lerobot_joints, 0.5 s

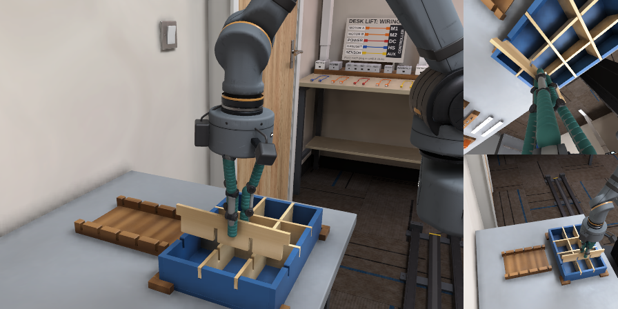R joints -64 45 23 124 -11 36 11, 427 238 111, 4 0 -100, 0 -100 0, 11. Torso joints 714. Base. Camera 172 799 447, 40 -86 -32, -90 -43 0
{"j1.pos": -64.0, "j2.pos": 45.3, "j3.pos": 23.0, "j4.pos": 123.7, "j5.pos": -10.6, "j6.pos": 36.0, "j7.pos": 10.5, "grip.pos": 8, "t1.pos": 713.7, "forward.pos": 0.0, "left.pos": 0.0, "turn_left.pos": 0.0}

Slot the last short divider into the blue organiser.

{"j1.pos": -64.6, "j2.pos": 46.1, "j3.pos": 25.3, "j4.pos": 125.1, "j5.pos": -9.7, "j6.pos": 31.7, "j7.pos": 11.7, "grip.pos": 1, "t1.pos": 713.7, "forward.pos": 0.0, "left.pos": -0.1, "turn_left.pos": 0.0}
